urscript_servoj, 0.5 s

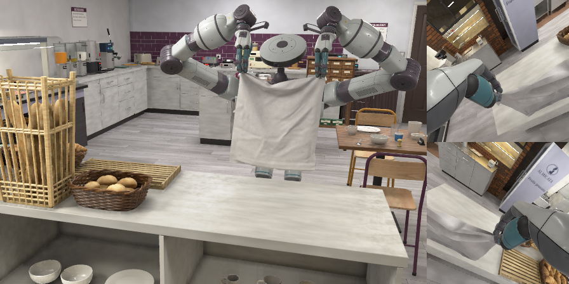R joints 148 45 -71 114 93 -106 69, 566 -125 1425, -1 0 -100, 100 0 -1, 0, tips 22 55 150, 30 68 153, 6 69 153. L joints 146 54 -68 116 92 -106 61, 567 200 1419, 0 0 -100, -100 0 0, 0, tips 21 -54 151, 30 -70 154, 6 -68 152. Torso joints 439. Camera 2397 190 1599, -94 -23 -27, -24 97 1
servoj([2.5894, 0.7923, -1.2315, 1.9944, 1.6243, -1.8454, 1.2012]) # right
rq_move(255) # right
set_thumb([0.022, 0.055, 0.150]) # right
set_index([0.030, 0.068, 0.153]) # right
set_middle([0.006, 0.069, 0.153]) # right
servoj([2.5467, 0.9341, -1.1878, 2.0182, 1.6098, -1.8497, 1.0681]) # left
rq_move(255) # left
set_thumb([0.021, -0.054, 0.151]) # left
set_index([0.030, -0.070, 0.154]) # left
set_middle([0.006, -0.068, 0.152]) # left
set_torso([0.439])

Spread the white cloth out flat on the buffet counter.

set_thumb([0.023, 0.064, 0.147]) # right
set_index([0.029, 0.061, 0.150]) # right
set_middle([0.006, 0.066, 0.152]) # right
set_thumb([0.023, -0.065, 0.147]) # left
set_index([0.029, -0.059, 0.150]) # left
set_middle([0.006, -0.066, 0.152]) # left
